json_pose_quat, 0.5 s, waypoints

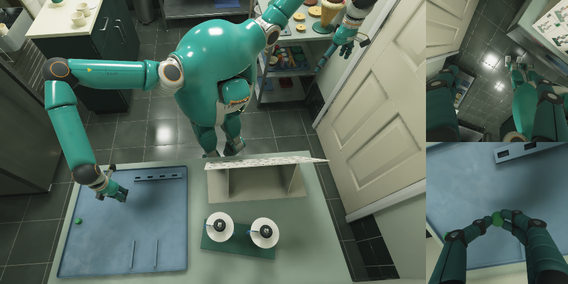R 197 -615 99, 1 0 -100, 66 75 0, 13, tips 0 -16 144, 12 13 146, -12 15 146. L 300 321 360, 0 0 -100, 0 -100 0, 126, tips 0 75 145, 12 -74 147, -12 -74 147. Base. Camera 636 -428 939, -44 26 -86, 56 83 -3
{"right": {"position": [0.197, -0.615, 0.099], "rotation": [0.002, 0.353, 0.936, 0.002], "gripper": 0.013, "thumb": [0.000, -0.016, 0.144], "index": [0.012, 0.013, 0.146], "middle": [-0.012, 0.015, 0.146]}, "left": {"position": [0.300, 0.321, 0.360], "rotation": [0.001, 1.000, -0.001, 0.002], "gripper": 0.126, "thumb": [0.000, 0.075, 0.145], "index": [0.012, -0.074, 0.147], "middle": [-0.012, -0.074, 0.147]}, "base": [0.000, 0.000, 0.000]}

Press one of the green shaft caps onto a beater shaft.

{"right": {"position": [0.310, -0.507, 0.219], "rotation": [0.007, 0.352, 0.936, 0.014], "gripper": 0.000, "thumb": [0.000, 0.007, 0.133], "index": [0.012, -0.005, 0.138], "middle": [-0.012, -0.006, 0.137]}}
